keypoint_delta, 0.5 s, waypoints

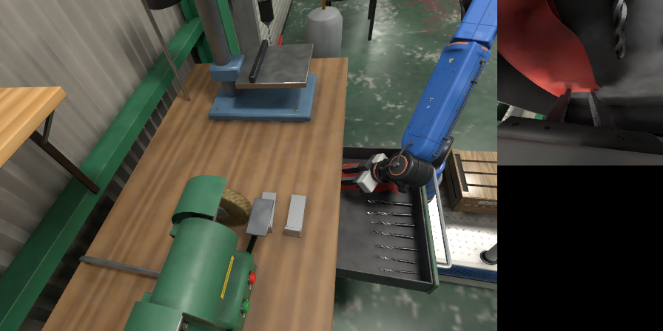R 166 876 604, -52 70 49, -67 3 -75, 45. Camera 895, -15 77 62, 98 20 0

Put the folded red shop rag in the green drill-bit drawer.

R508502517480500492487500467
